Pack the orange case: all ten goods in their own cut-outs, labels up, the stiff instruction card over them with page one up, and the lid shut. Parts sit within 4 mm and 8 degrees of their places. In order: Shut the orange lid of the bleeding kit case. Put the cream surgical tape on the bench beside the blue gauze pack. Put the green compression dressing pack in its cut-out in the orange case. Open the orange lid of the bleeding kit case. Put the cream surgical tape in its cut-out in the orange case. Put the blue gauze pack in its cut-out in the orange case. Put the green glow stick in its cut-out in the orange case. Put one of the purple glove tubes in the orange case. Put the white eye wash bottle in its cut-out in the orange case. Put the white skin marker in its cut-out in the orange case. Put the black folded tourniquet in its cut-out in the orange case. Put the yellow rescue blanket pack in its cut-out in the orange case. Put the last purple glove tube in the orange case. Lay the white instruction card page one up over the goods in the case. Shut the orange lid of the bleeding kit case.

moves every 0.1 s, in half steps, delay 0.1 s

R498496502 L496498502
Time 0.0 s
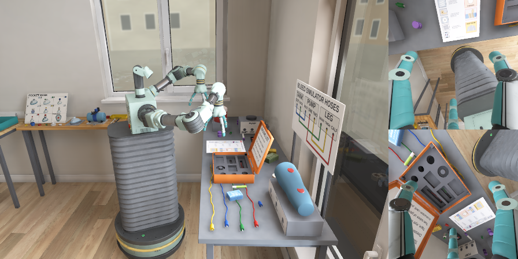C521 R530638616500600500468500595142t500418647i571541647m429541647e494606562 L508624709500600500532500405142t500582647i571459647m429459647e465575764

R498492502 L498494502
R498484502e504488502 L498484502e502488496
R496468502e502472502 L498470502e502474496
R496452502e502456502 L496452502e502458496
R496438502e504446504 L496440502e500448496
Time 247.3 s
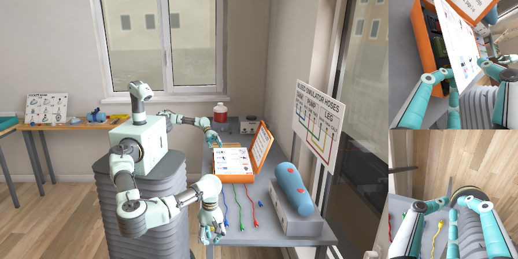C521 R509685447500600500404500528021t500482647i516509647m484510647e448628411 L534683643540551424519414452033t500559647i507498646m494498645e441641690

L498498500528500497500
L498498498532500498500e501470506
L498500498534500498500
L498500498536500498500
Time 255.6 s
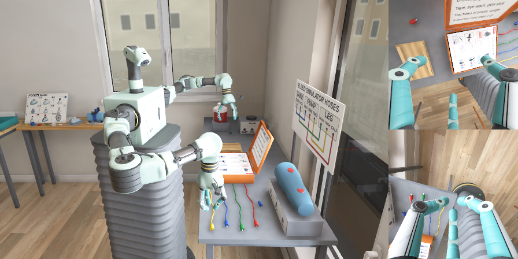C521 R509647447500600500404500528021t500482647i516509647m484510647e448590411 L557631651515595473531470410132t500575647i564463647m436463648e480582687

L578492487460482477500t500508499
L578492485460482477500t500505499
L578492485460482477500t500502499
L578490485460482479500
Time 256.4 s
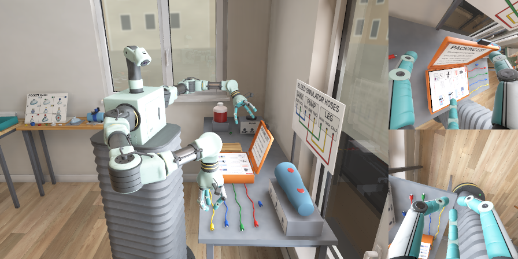C521 R509646447500600500404500528021t500482647i516509647m484510647e448590411 L586628645546565440534424444142t500582646i571459647m429459647e488585684

L578494489462480480500
L574496488464482480500
L562496487470486483500
L547496489475488485500
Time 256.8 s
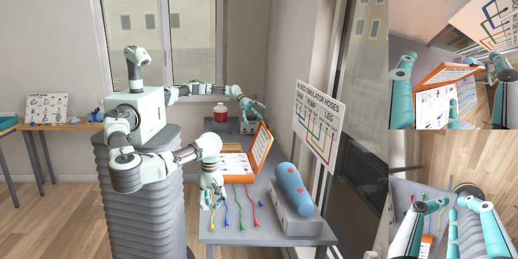C521 R509646447500600500404500528021t500482647i516509647m484510647e448590411 L599628643558547433529412463142t500582646i571459647m429459647e494590680

L527494493
hold
hold
hold
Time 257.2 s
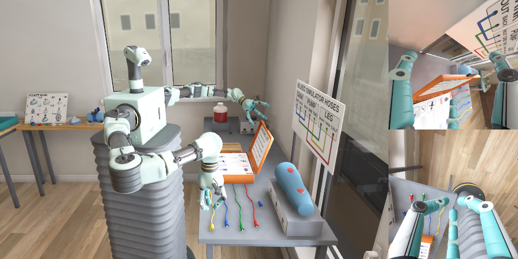C521 R509646447500600500404500528021t500482647i516509647m484510647e448590411 L602627643561542433528409468142t500582646i571459647m429459647e496591679

hold
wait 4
L496496498
Le507518495
hold
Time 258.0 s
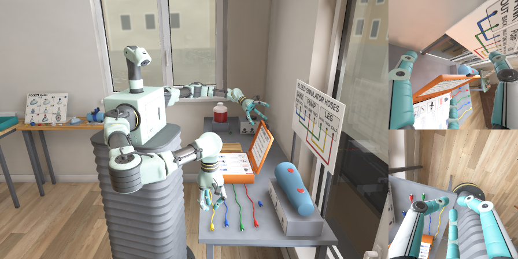C521 R509646447500600500404500528021t500482647i516509647m484510647e448590411 L602627642561542433528409468142t500582646i571459647m429459647e496592679

Le505528494
hold
L498496498498500500500e505532492
Le503532492
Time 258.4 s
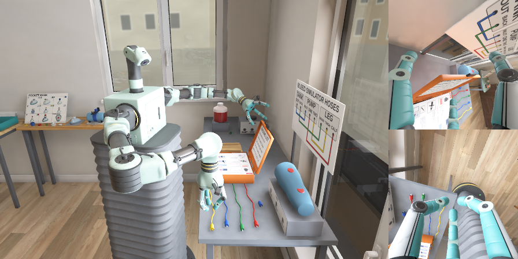C521 R509647447500600500404500528021t500482647i516509647m484510647e448590411 L602627642561542433528409468142t500582646i571459647m429459647e496595679

Le505536491
Le503534490
Le501532490
R496498498 Le503536488
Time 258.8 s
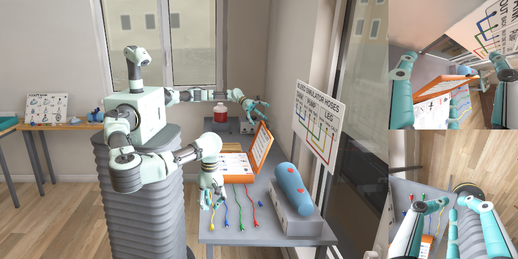C521 R509646447500600500404500528021t500482647i516509647m484510647e448589411 L602627642561542433528409469142t500582646i571459647m429459647e495601678

Le504538486
Le506544483
Le508544481
Le508544479
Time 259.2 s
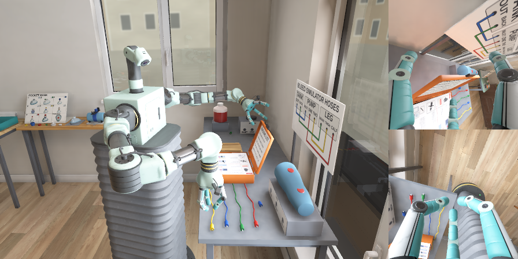C521 R509646447500600500404500528021t500482647i516509647m484510647e448589411 L602627642561542432528409469142t500582646i571459647m429459647e496607676

Le511544477
Le513542475
Le513544471
L496498498e515542470
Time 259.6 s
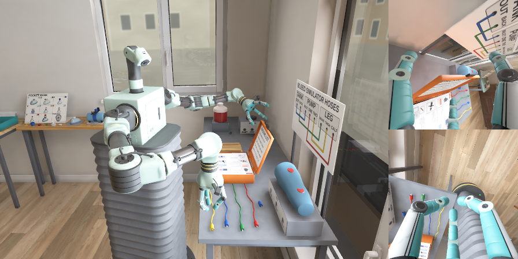C521 R509646447500600500404500528021t500482647i516509647m484510647e448590411 L602627642561542432528409469142t500582646i571459647m429459647e497614673

L499512494e515538472
L504528486e515532474
L509544477e515532474
L510548465e513532471
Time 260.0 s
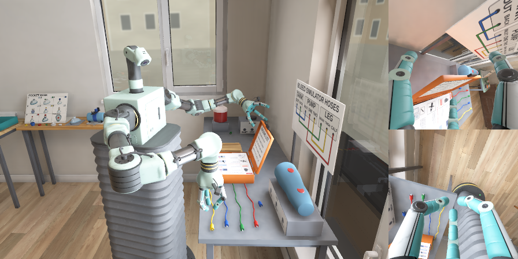C521 R509646447500600500404500528021t500482647i516509647m484510647e448590411 L603631641561542432528409469142t500582646i571459647m429459647e499620668

L508540451e509534473
L503528438
L499514434
L495502437
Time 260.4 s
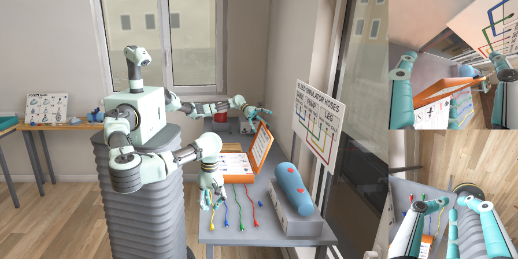C521 R509646447500600500404500528021t500482647i516509647m484510647e448590411 L604637630561542432528409469142t500582646i571459647m429459647e499625665

L481488458
L464480480
L450472498
L439468503
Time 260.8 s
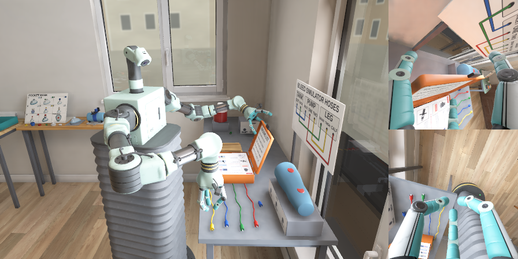C521 R509646447500600500404500528021t500482647i516509647m484510647e448590410 L600635627561542433528409469142t500582646i571459647m429459647e495627667

L435466503
L433468503e453498529
L429474502500500502500e449502526
L427480502i499501500
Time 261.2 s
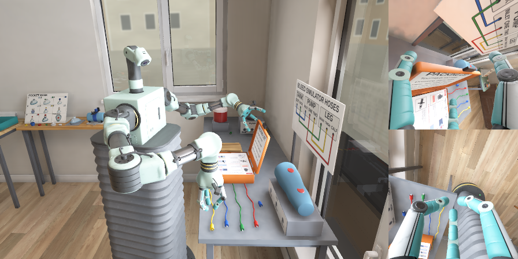C521 R509646447500600500404500528021t500482647i516509647m484510647e448589411 L590630627561542433528409469142t500582646i572458646m429459647e486626672

L425486502
L427492502500502500500i498501501
L427498502500504500500
L427504504500506500500
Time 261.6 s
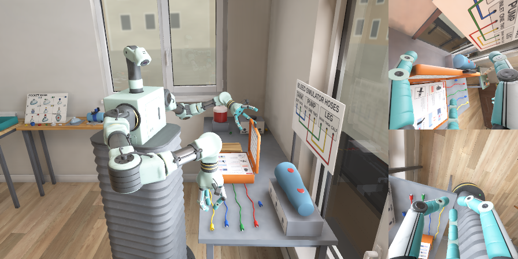C521 R509646447500600500404500528021t500482647i516509647m484510647e448590411 L577629628560542433528409468142t500582646i572459646m429459647e476628676

L427508504500506500500
L429510504500508500500
L436510493502512496500
L444508480507516491500
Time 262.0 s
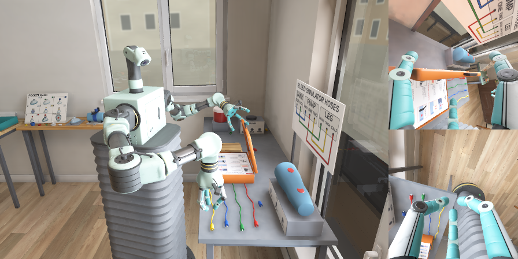C521 R509646447500600500404500528021t500482647i516509647m484510647e448590411 L567631628558542430527409467142t500582646i570459647m429459647e467630677

L449508468510520487500i501500500
L450512462510520485500
L448518464510520485500
L443526468510518487500m501501500
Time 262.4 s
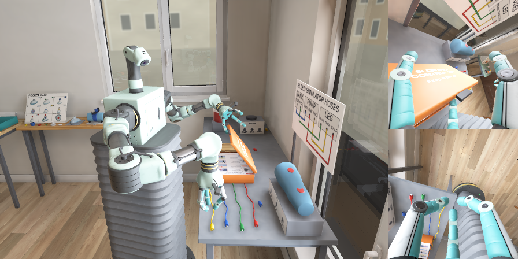C521 R509646447500600500404500528021t500482647i516509647m484510647e448590411 L558634623554542427515410460142t500582646i571459647m428458647e461633677

L441536471510518487500m501502500
L441542473510518487500
L442550475508518485500
L444552478508520485500
